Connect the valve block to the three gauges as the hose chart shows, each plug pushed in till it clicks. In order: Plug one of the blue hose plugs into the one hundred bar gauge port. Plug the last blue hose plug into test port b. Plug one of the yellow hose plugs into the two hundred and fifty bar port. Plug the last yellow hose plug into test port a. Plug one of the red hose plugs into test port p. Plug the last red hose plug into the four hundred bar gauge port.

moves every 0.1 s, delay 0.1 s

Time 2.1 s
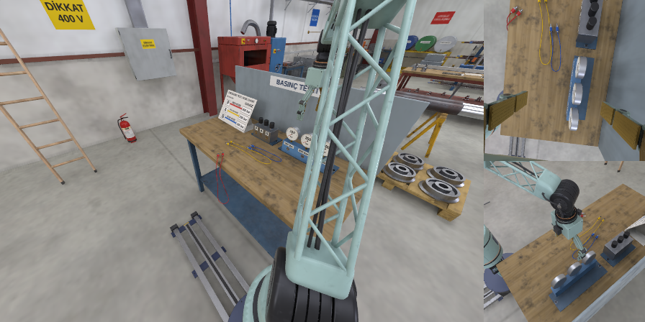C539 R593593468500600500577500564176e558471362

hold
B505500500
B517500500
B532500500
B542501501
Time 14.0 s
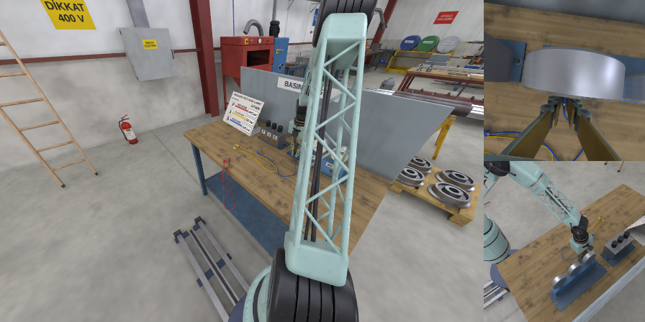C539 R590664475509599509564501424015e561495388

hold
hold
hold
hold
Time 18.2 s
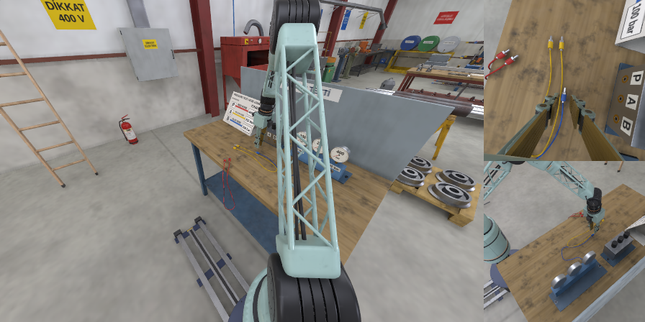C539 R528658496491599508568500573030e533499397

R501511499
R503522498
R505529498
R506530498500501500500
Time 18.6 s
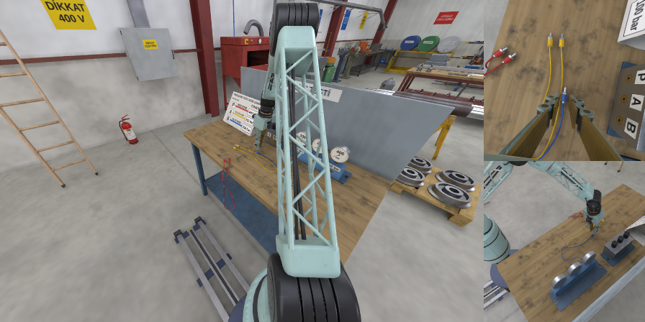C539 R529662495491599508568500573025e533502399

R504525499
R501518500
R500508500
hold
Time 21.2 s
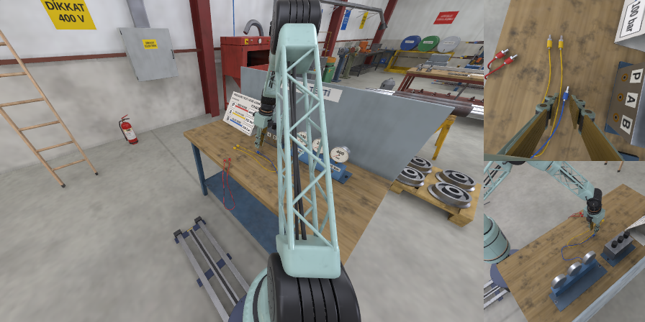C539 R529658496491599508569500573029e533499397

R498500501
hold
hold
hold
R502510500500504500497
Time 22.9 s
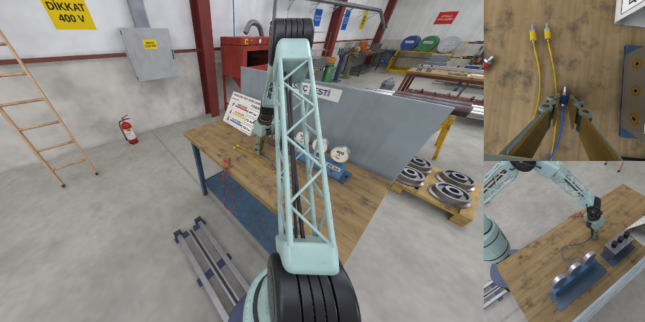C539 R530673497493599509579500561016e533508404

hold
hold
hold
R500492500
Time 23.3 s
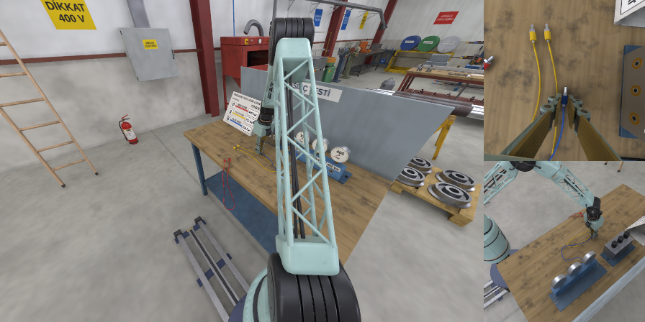C539 R530673497492599509579500561016e533508403

R500482500
R500476499
R499479501
R499489501
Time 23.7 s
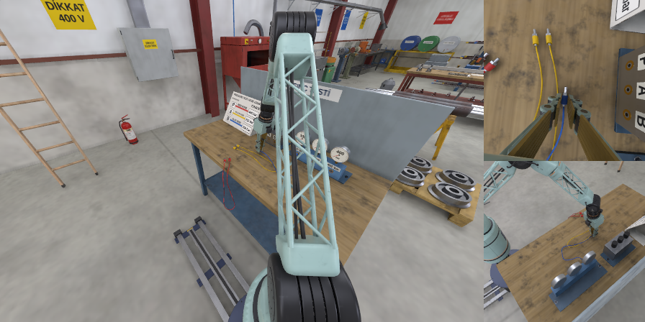C539 R530667497493599510579500561016e533504401

hold
R500501500
hold
hold
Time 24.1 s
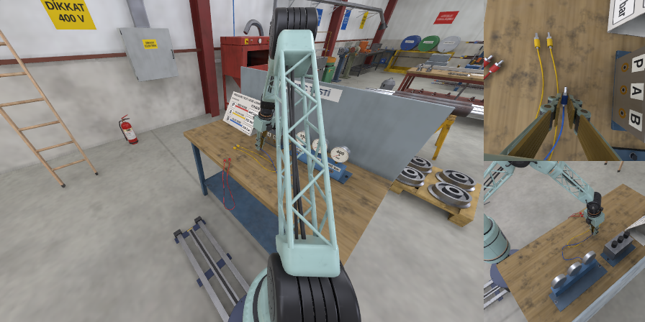C539 R530664497493599509579500561016e533503400

hold
R501499501500504500500
R503499501500509500500
R504499502500514500500
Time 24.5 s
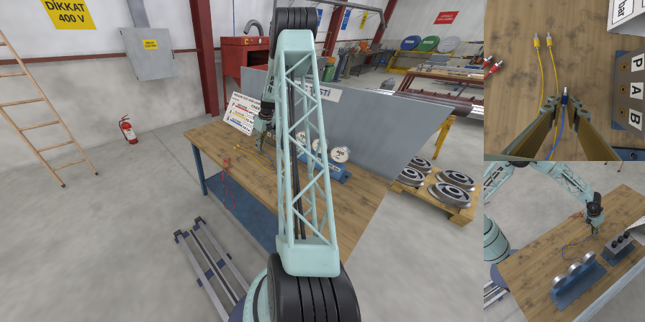C539 R530664497493599510580500560016e533503399

R504499502500516500500
R505499502500517500500
R506499502500518499500
R506499502500518499500
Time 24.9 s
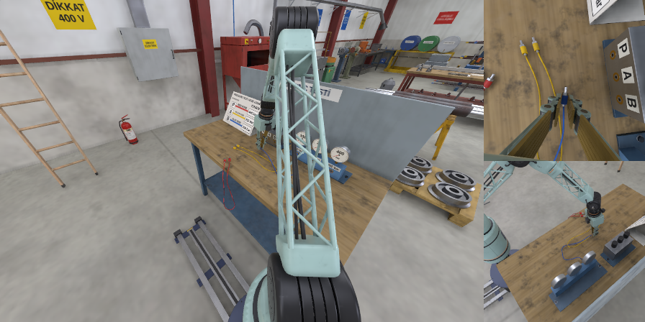C539 R532664498495599511592500540016e533502399

R506499503500518499500
R506499503500518500500
R505499502500518500500
R505499501500518500500
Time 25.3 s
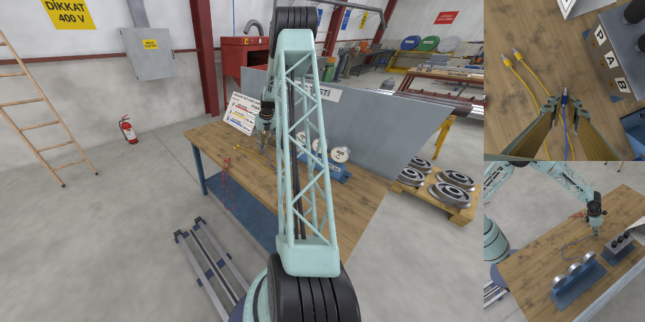C539 R535663499498599512599500513016e533502399

R505499502500518499500
R505499503500517499500
R505499503500518499500
R505499502500518500500
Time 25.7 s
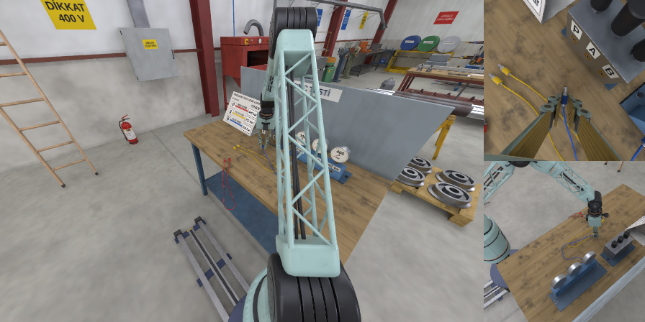C539 R537663500501599512599500486016e533503400

R505499503501518500500
R506499503501518500500
R506499503500518499500
R506499502500517499500
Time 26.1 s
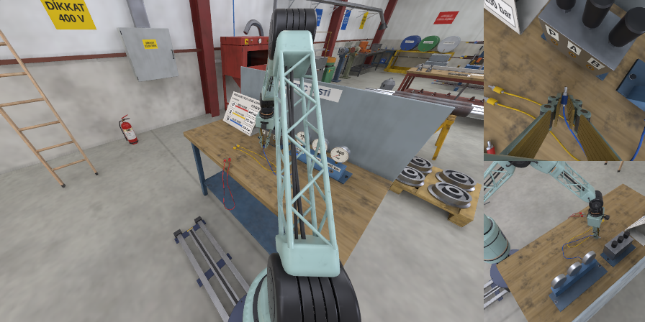C539 R539662501504599511591501460016e532503400

R506499503500517500500
R508499506500517500500
R512499510500517500500
R518501514500514500500
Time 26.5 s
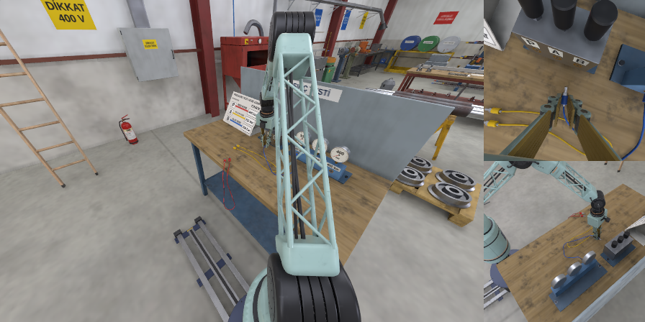C539 R542662503507599510578501437016e533505402

R521502517500511500500
R517504514500507500500
R511503509501504499500
R505501505
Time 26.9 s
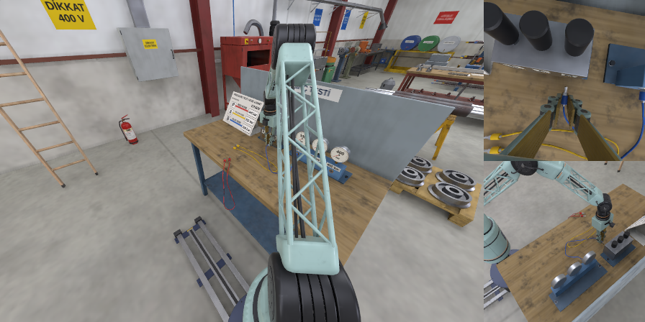C539 R549663509508599506566500425016e537512406

R502501503
hold
hold
R503499504
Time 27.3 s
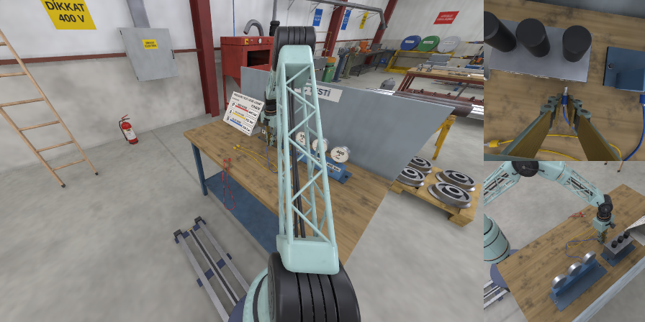C539 R551663510509599508565500424016e537512406

R507499507500501500500
R509499508500501501500
R508500507
R508499506
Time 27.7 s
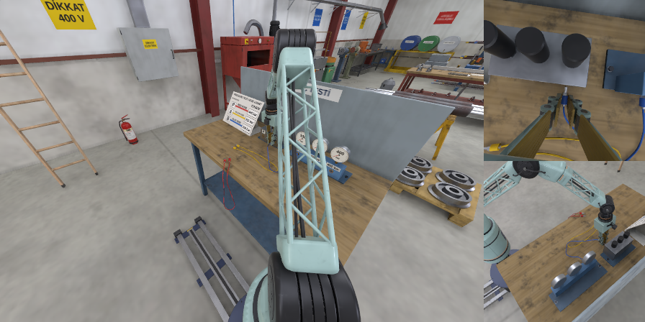C539 R553663513509599507564500423016e538514407

R508501506
R507501508
R507501508
R507501508
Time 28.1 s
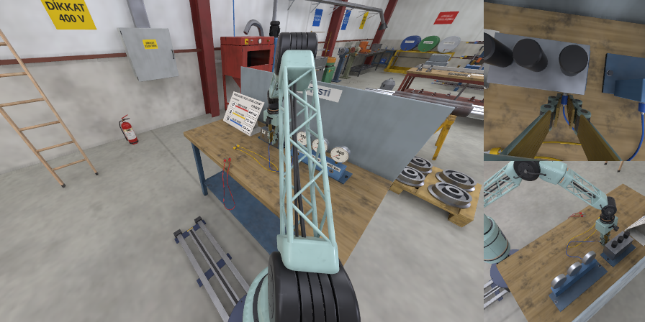C539 R556663515508599507564500423016e540516409

R508502508
hold
hold
R503501504
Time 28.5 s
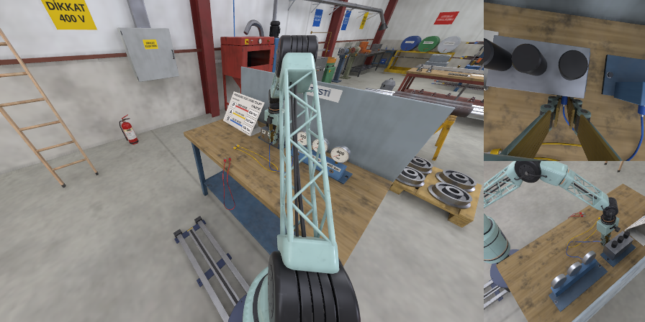C539 R557663516508600506564500423016e541518410

R501501502
R500501501
R500500500
hold
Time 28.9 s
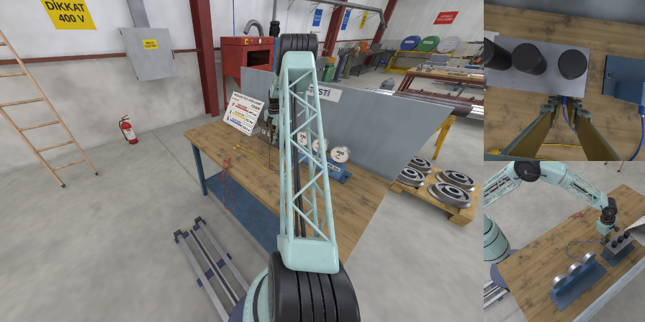C539 R557663515508599508564501423016e541516409

hold
R500500500500500499514
R500500500500500499513
hold
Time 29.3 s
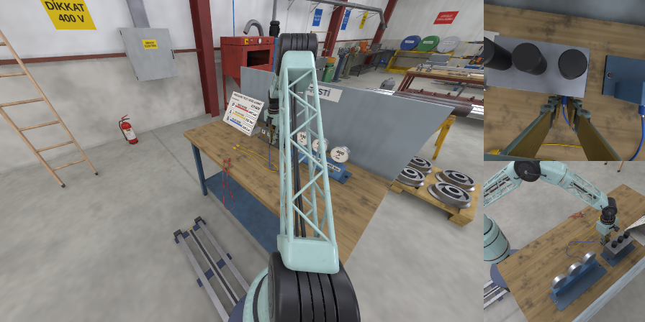C539 R557663515508599508564500423016e541516409

hold
hold
hold
hold
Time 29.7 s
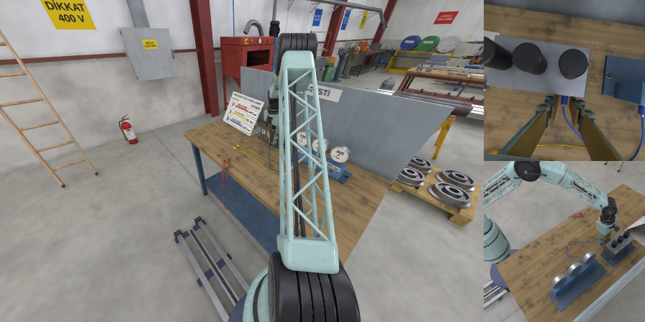C539 R557663515509599508564500423029e540516409

hold
R496488498500499500500
R490476496500497500500
R483475495500492500500
R479485498500486500500
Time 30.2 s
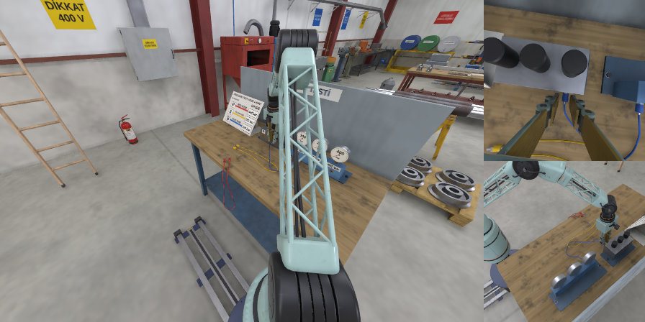C539 R555658515509599508566501425029e539513407

R478495500499482500500
R477497500499481500500
R477499501500482500500
R477499502500482501500
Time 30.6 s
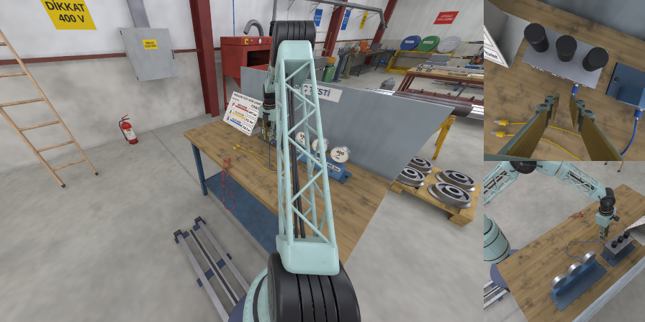C539 R545654514507599510582500443029e535509404

R478498503500482501500
R479498503500482501500
R478499502500482501500
R479499501500482501500
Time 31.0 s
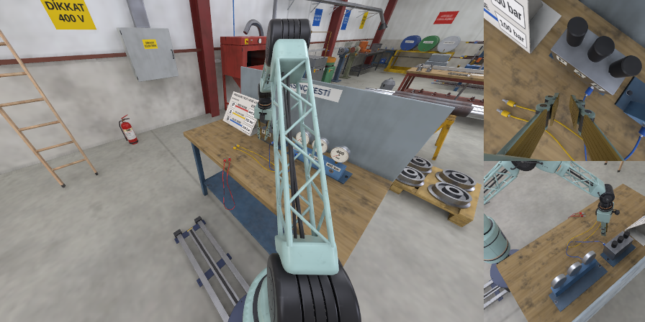C539 R536653515504599511594500467029e531508404

R480500501500482500500
R479499503500482500500
R478499504500482501500
R479500503500482501500
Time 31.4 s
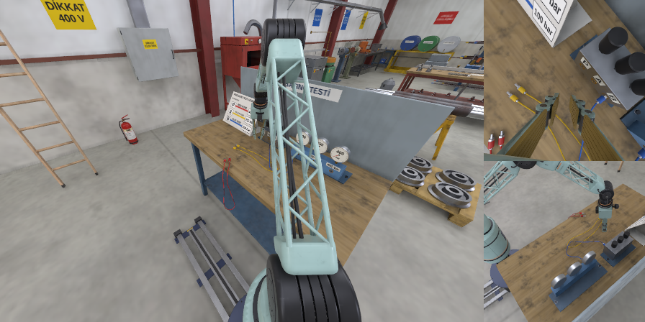C539 R527653516501599512600499494029e527508404

R479500502500482501500
R477499502500482501500
R478499503500481501500
R479497503500481501500
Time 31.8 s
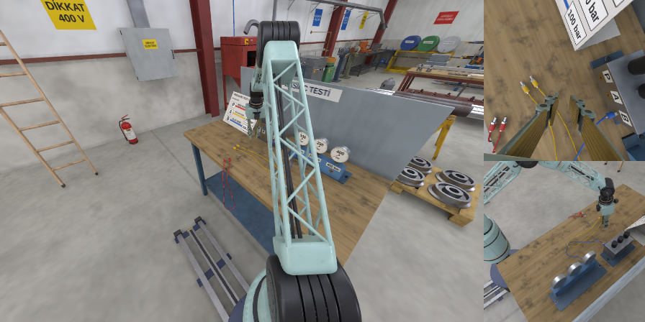C539 R517653517498599511598500521029e523510405

R479499503500482501500
R478500502500482500500
R477502502500482500500
R476503501500482501500
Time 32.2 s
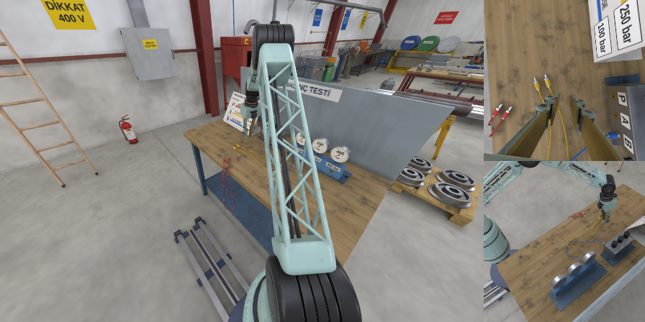C539 R508652518495599510588500548029e520511406

R474507502500482501500
R473508504500483501500
R474510504500485501500
R478510502500487501500
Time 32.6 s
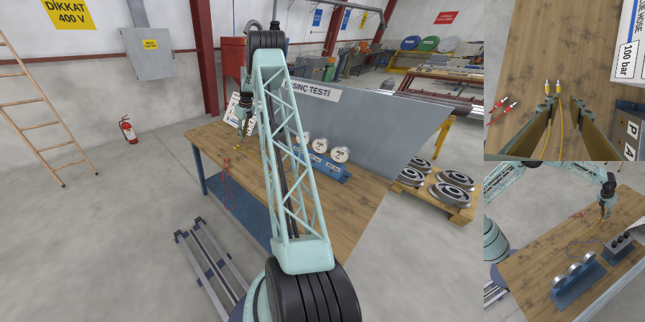C539 R497654519492599508572500569029e515515408

R485507501501491501500
R491504500501495501500
R496501499
R498501500500499500500
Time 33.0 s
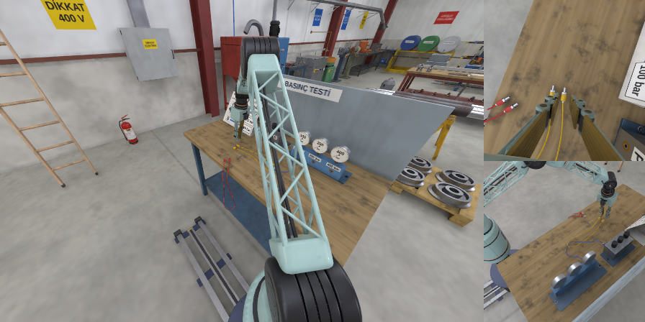C539 R490657520491599507561500579029e511519410

hold
hold
hold
R502510499
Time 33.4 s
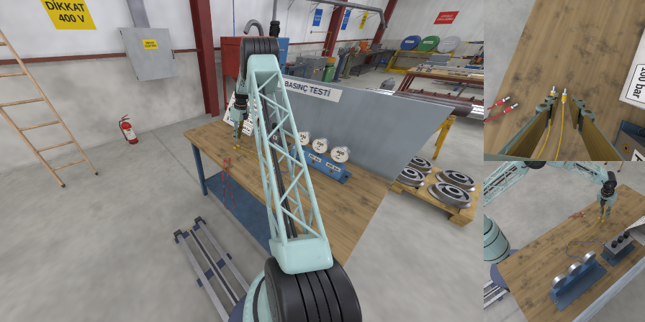C539 R490658520491599507561500580029e511519410

R504521497
R506530496
R505530496
R504525498
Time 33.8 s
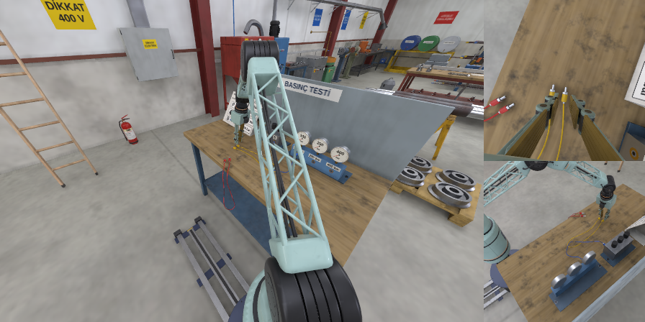C539 R491665519491599506561501579029e512522412

R502518499
R501509500
hold
hold
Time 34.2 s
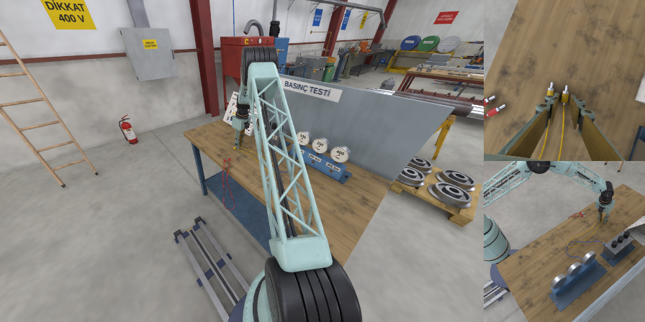C539 R492673518491599506561501580029e512525414

R500499500500500501471
hold
hold
hold
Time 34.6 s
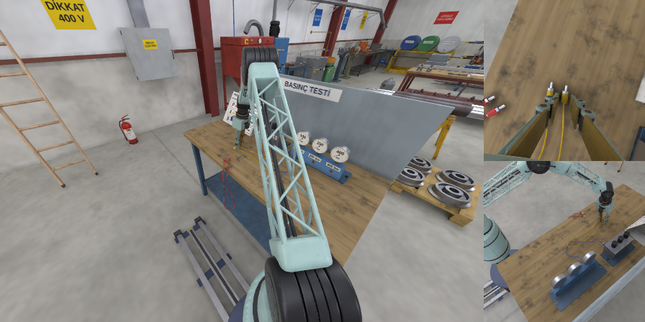C539 R492673518490599507561501580029e512525414

hold
hold
R500499500
R500490500
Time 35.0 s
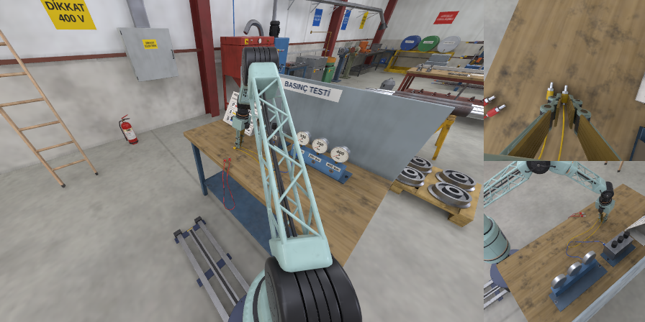C539 R492673518490599507561501580016e512525414

R501481500
R501476500
R499480501
R499489500
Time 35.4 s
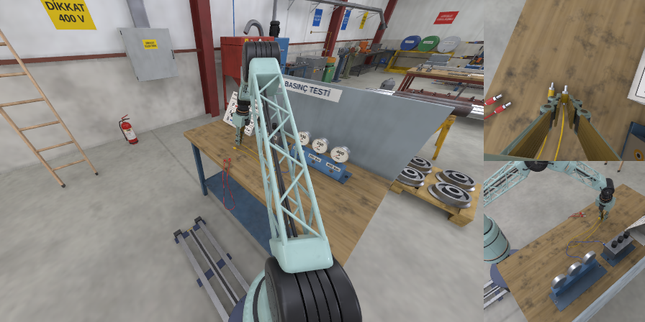C539 R493666518490599507561501579016e513522412

hold
R500501500
R500500500
hold
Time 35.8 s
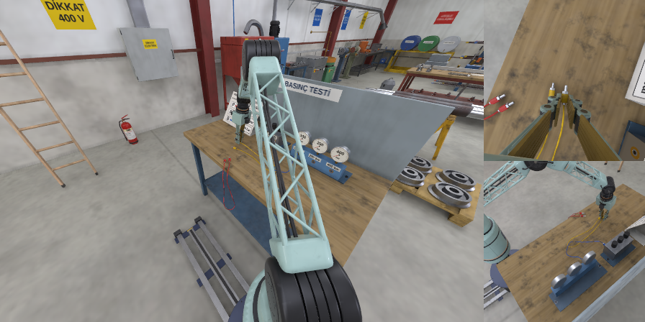C539 R492664518490599507561501580016e513521411

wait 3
R500501499
hold
R500500500
hold
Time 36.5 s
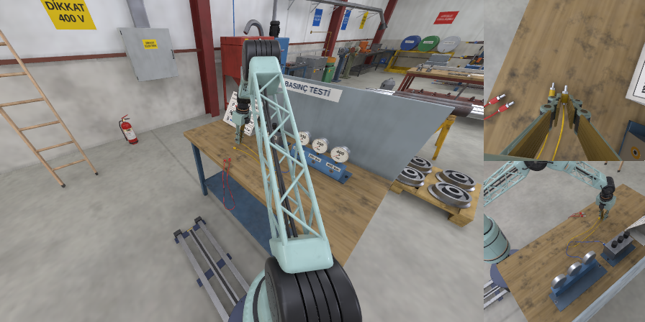C539 R492664518490599507561501580016e513521411

R506499496500503500500
R515498489500507500500
R525494480501512500500
R533491473500516500500
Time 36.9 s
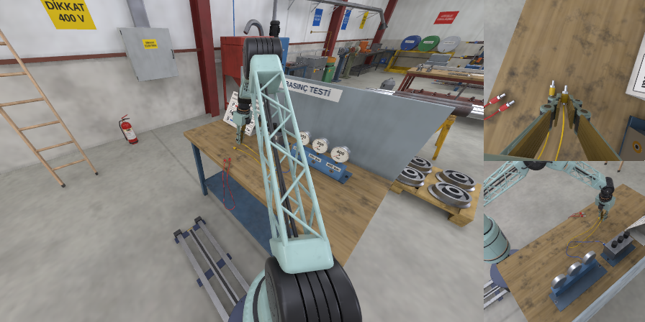C539 R495664516490599507565501576016e514518410

R538490470499519499500
R540491472498519499500
R540492472498519499500
R541493471498519499500
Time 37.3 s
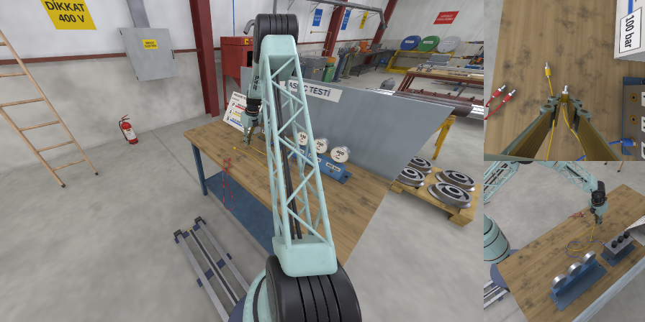C539 R510661504492599511582500557016e522505401

R541494468498519499500
R540496466498519499500
R540497466498519499500
R542498467498519499500
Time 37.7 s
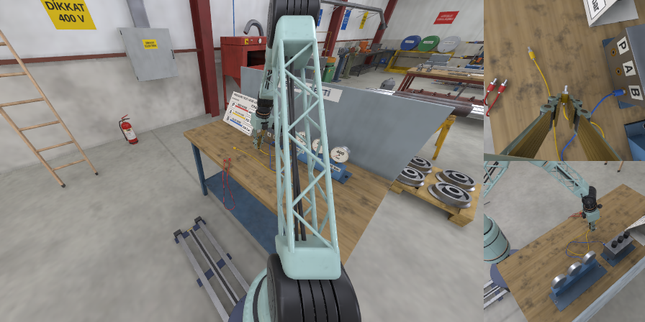C539 R528658491495599513595501531016e531494392

R543499468498519499500
R543500468498519499500
R543500468498520499500
R543500468498520499500
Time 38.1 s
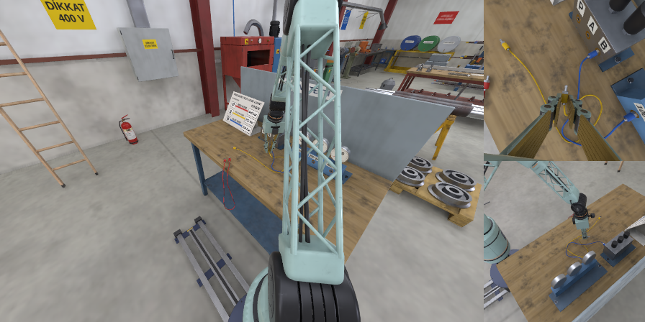C539 R546658476498599514600502503016e540487385

R543500469498519498500
R542500469498519498500
R540500470498519499500
R541499470498519499500
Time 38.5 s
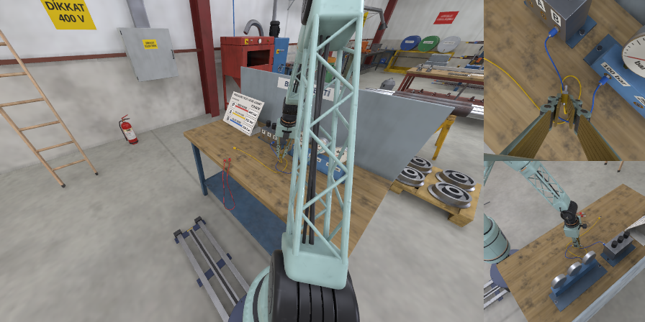C539 R564658463502599513596502474016e549482378

R542500469498520499500
R541501469498520498500
R541502471498519498500
R542503476498518498500
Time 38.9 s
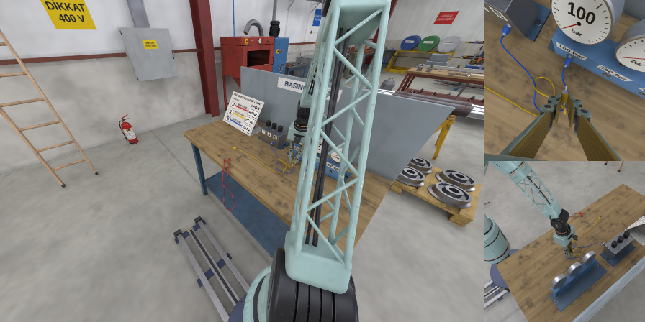C539 R581658449505599511585502447016e557479372

R541507486498517499500
R538511501499514499500
R530512512499510498500
R519510513499506498500
